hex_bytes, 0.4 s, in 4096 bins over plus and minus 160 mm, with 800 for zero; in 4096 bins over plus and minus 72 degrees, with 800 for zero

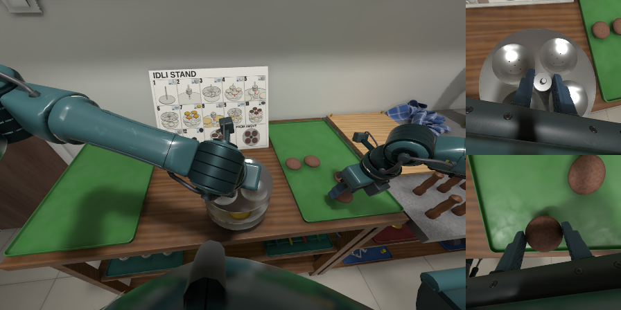R 306 415 290, -6 98 20, 96 0 28, 54. L 10 338 283, 15 79 60, 97 1 -25, 26. Base. Camera 480, 0 69 72, 100 0 0

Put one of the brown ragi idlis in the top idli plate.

80080080080080080085477E80E8B68008008009FA800800800
